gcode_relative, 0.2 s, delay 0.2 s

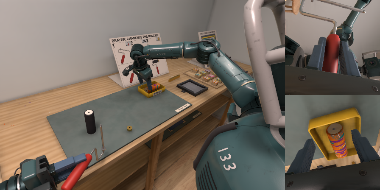R 550 -372 878, -7 -36 -93, 96 -28 4, 64. L 418 147 904, -41 -91 3, 3 1 100, 24. Base. Camera 160 284 1301, 44 -72 -54, -82 -56 7

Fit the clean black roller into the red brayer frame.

T1 G91 G1 X-0.6 Y50.9 Z7.5 A12.3 B-5.8 C-2.3 S64.1
T2 G91 G1 X0.0 Y0.0 Z0.0 A0.0 B0.0 C0.0 S8.7
